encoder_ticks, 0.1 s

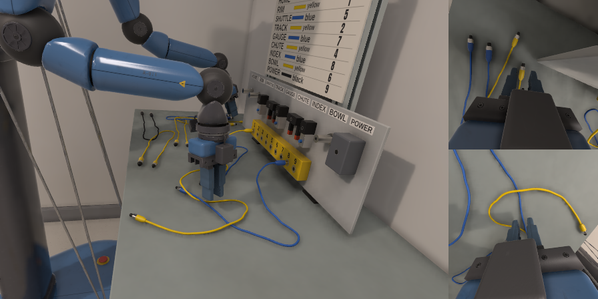R joints 8 -9 96 -6 -82 56, 386 -284 49, 7 -12 -99, -89 -45 -1, 18. L joints 12 17 64 -1 -56 2, 612 327 64, 41 10 -91, 22 -97 0, 27. Torso joints 826. Base. Camera 241 -778 362, 28 88 -38, 96 -26 12
2139,1944,3135,1975,1119,2683,18,2179,2244,2771,2038,1412,2067,27,826,0,0,2048

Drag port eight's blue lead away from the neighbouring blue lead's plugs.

2144,1955,3087,1974,1157,2683,18,2179,2244,2770,2038,1412,2067,27,826,0,0,2048
